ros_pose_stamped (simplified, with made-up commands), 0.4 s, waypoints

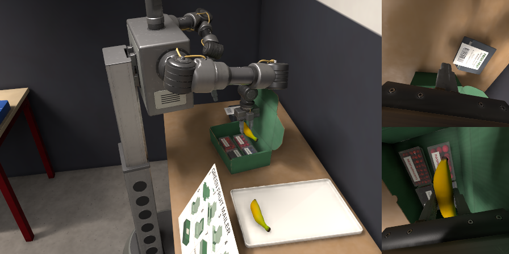R 430 -1 907, -1 -1 -100, 100 2 -1, 33. L 369 269 952, 20 0 -98, 98 0 20, 0. Base. Camera -151 -1258 1835, 20 81 -55, 96 -27 -5
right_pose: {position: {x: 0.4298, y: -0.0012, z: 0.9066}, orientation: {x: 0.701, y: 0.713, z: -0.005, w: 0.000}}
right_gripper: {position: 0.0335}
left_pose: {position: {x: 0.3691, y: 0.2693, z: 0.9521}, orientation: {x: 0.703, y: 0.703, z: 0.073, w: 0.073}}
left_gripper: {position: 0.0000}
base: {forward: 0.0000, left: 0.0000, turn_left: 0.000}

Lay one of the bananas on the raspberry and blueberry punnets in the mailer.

right_pose: {position: {x: 0.4299, y: 0.0056, z: 0.9048}, orientation: {x: 0.701, y: 0.713, z: -0.002, w: 0.001}}
right_gripper: {position: 0.0291}
left_pose: {position: {x: 0.3690, y: 0.2687, z: 0.9522}, orientation: {x: 0.703, y: 0.703, z: 0.073, w: 0.073}}
